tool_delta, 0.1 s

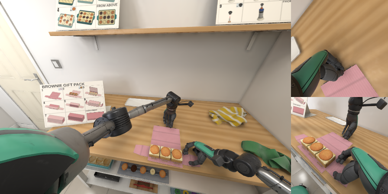R 206 518 250, -45 89 -1, -16 -7 98, 30, tips 16 24 124, 23 68 125, 7 70 124, -10 40 62, -22 40 56. L 163 520 456, -11 87 -48, -18 -49 -85, 0, tips 14 -41 124, 21 -50 125, 4 -50 125, -12 -51 122, -28 -53 109. Base. Head 28 30. Camera 535, -1 53 85, 100 2 0

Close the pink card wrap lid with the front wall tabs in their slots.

R495498510501500501497t499503500i500500500m499500501r500500501l500500500 L500501506500500500500t501493498i500503499m500501500r500500500l500500500 B500500500 E499500
